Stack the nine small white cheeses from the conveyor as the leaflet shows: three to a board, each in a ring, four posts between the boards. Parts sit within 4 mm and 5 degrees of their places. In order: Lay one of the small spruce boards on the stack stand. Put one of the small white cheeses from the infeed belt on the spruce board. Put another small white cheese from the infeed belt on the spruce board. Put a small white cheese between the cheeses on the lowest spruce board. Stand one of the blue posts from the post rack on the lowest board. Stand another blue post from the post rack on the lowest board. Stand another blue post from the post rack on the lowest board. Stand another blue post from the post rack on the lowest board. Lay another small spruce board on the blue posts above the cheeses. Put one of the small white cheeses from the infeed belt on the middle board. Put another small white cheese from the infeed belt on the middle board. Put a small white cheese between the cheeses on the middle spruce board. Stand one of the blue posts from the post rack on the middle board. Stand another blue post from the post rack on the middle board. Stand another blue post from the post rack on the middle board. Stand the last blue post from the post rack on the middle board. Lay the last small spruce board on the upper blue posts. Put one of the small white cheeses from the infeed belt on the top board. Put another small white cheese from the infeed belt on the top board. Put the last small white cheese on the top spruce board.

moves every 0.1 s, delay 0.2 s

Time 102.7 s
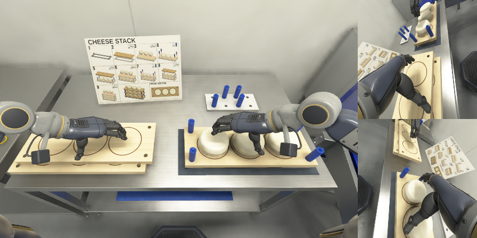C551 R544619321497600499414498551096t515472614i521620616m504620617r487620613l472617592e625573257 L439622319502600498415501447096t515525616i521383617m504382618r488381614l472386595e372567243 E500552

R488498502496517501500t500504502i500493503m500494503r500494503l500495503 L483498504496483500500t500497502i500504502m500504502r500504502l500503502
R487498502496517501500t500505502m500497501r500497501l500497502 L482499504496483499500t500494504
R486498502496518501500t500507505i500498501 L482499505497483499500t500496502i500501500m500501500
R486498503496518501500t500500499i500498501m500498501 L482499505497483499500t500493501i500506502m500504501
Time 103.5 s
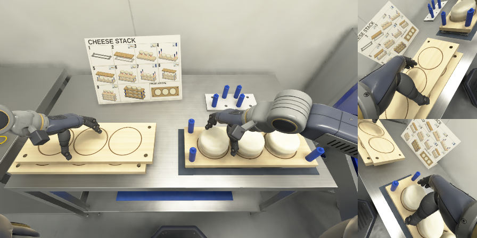C551 R532618324491599490452505588096t515486621i521603625m504605626r487607621l472604602e621567273 L423621323509599489454494412096t515513622i521397625m504395625r488393621l472395602e372559237 E500552

R482499504497518501500t500499500i500503499m500502500e481498531 L482499504496483499500
R482499503496518501500l501499501 L483499504496483499500
R482499504496518501500 L483499504497483500500
R482500503496518501500l500500501 L483499504497483500500
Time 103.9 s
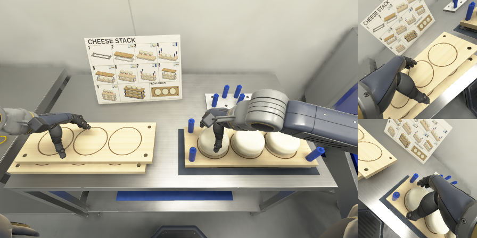C551 R524617326487598487477510597090t515496624i521600626m504603626r487607621l472604602e613567287 L415620325513598486479489403096t515512623i521393624m504394625r488393621l472395602e373554236 E500552

R482500503496517501500t500499500 L483498504496483499500
R482500503496517501500 L483499504496483499500
R482500504496517501500e471499523 L483499504496483500500e500489506
R482500504496517501500 L482498504496483500500e501488508
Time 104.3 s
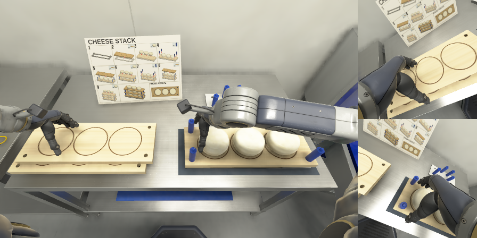C551 R515617328481597485504516599096t515488623i521606624m504606625r487607621l472603603e602568299 L407620327519597484505483402096t515512623i521394624m504394625r488393621l472395602e373550237 E500552

R482500503496517501500l500502499 L483498504497483499500e501491507
R482500503496517501500 L483498504497483499500e501492507
R482499503497518501500 L483499503496483500500
R483499503496518501500 L483499503496483500500
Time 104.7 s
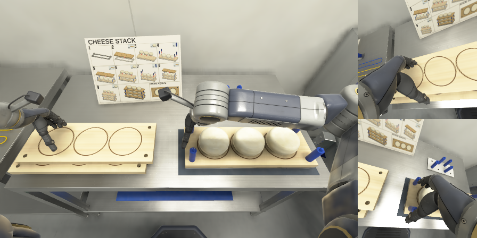C551 R507617330476596485530522593096t515488623i521606624m504606625r487607621l472603603e589568308 L399620330524596484530477408096t515512623i521394624m504394625r488393621l472395602e373546239 E500552

R483500503496517501500 L484498504497483499500
R483500504496517501500 L484498503496483499500
R483500503496517500500e472499508 L485499503496483500500e502492513
R484500502496517501500e474492507 L486499503496483500500
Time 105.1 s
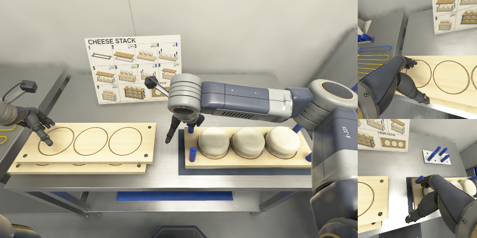C551 R499617332471595486551528582096t515488623i521606624m504606625r487607621l472605602e576570314 L393620332529595485551472418096t515512623i521394624m504394625r488393621l472395602e374543243 E500552

R485500503497517501500e477488506 L485498503496483500500
R486500503497517501500e476491505 L486498503497483499500
R486500502496517501500e478493504 L487499502497483499500e500504511
R486500502496517501500e479492502 L488499502496483500500e498510511
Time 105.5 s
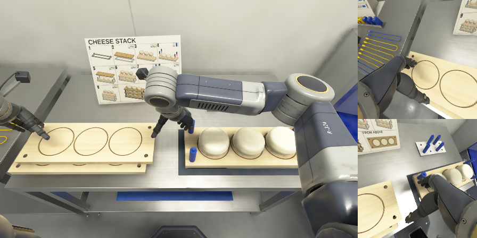C551 R491618334467594488570533563096t515488623i521606624m504606625r487607621l472605602e565567317 L386620333533593488570467437096t515512623i521394624m504394625r488393621l472395602e375540248 E500552

R487500502496517501500e480493502 L488499502496483500500
R489500502496518501500 L489500502496483499500
R490500502496518501500 L490499502496483499500
R489500501497517501500 L491499502497484500500e502496516
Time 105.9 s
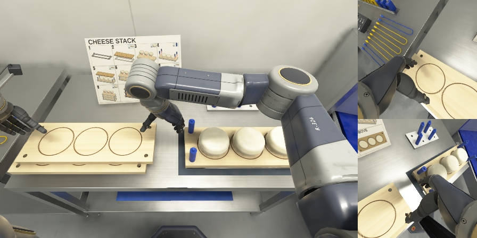C551 R484617336463592493585537537096t515488623i521606624m504606625r487607621l472605602e556563319 L379619335538592493585463463096t515512623i521394624m504394625r488393621l472395602e375542252 E500552

R490502501497516501500 L491500501497484500500
R490502501497514501500 L491500501497485499500
R489502501497511501500 L490501501497488499500
R483505503499506501500 L483503503498493500500
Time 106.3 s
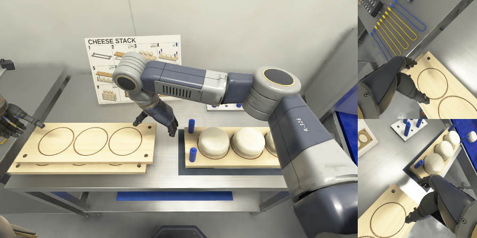C551 R478618337460592498591540511096t515488623i521606624m504606625r487607621l472605602e548565318 L374620337540592498591460488096t515512623i521394624m504394625r488393621l472395602e376542257 E500552

R479511504 L479506505
R486514503 L485509503
R496513500 L494511501
R501507499 L501507500
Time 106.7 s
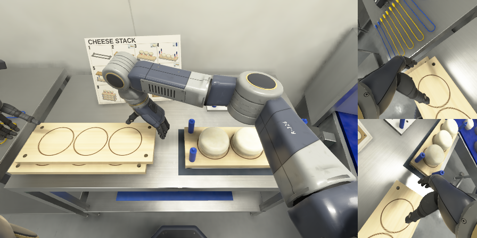C552 R471621339459591500591541500096t515488623i521606624m504606625r487607621l472605602e539567317 L366622339541591500591459500096t515512623i521394624m504394625r488393621l472395602e376545261 E500552

hold
hold
hold
hold
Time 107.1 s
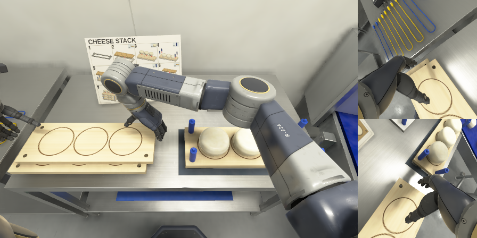C552 R469625339459591500591541500096t515488623i521606624m504606625r487607621l472605602e538569316 L365625339541591500591459500096t515512623i521394624m504394625r488393621l472395602e376547262 E500552

hold
hold
R502499499 L502498498
hold
